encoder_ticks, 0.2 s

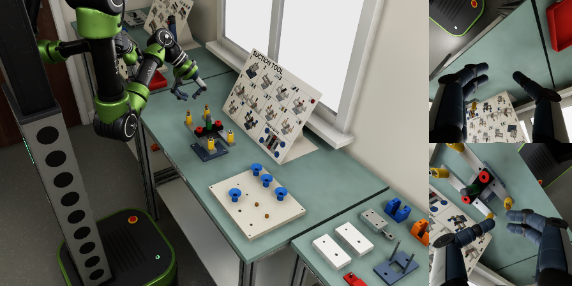R joints -37 -10 125 -46 -100 -116, 386 -106 202, 7 -8 -99, -74 67 -10, 16, tips 0 -17 130, 12 16 131, -12 16 130. L joints -36 -34 137 -46 -83 -97, 318 165 188, 26 -6 -96, 68 72 14, 42, tips 0 30 145, 12 -29 146, -12 -29 146. Torso joints 763. Base. Camera -213 -1152 970, 43 64 -63, 83 -56 -1
1627,1932,3468,1524,909,733,16,0,-17,130,12,16,131,-12,16,130,1643,1658,3609,1528,1104,948,42,0,30,145,12,-29,146,-12,-29,146,763,0,0,2048

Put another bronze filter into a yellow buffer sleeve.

1721,1919,3534,1528,882,682,16,0,-17,129,12,16,130,-12,16,130,1641,1659,3609,1527,1103,948,42,0,30,145,12,-28,146,-12,-28,146,763,0,0,2048
